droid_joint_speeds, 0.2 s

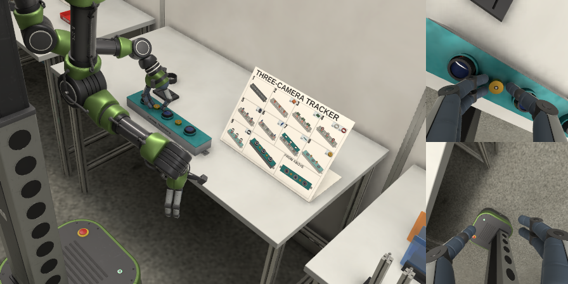R joints 84 -18 103 35 -105 63, 166 -437 102, 0 0 -100, -80 -60 0, 73, tips 0 -46 145, 12 44 147, -12 45 146. L joints -21 3 77 34 -53 122, 470 18 61, 0 0 -100, 43 -90 0, 30, tips 0 24 145, 12 -23 147, -12 -22 146. Torso joints 816. Base. Camera -489 -1139 1123, 58 51 -63, 71 -70 8

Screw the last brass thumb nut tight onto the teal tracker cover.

[0.00, 0.00, 0.00, 0.00, 0.00, 0.00, 0.42, 0.000, 0.000, 0.000, 0.000, 0.000, 0.000, 0.000, 0.000, 0.000, 0.00, 0.01, -0.01, 0.01, -0.01, -0.02, 0.78, 0.000, -0.010, 0.000, 0.000, 0.013, -0.003, 0.000, 0.008, 0.000, 0.000, 0.000, 0.000, 0.00]
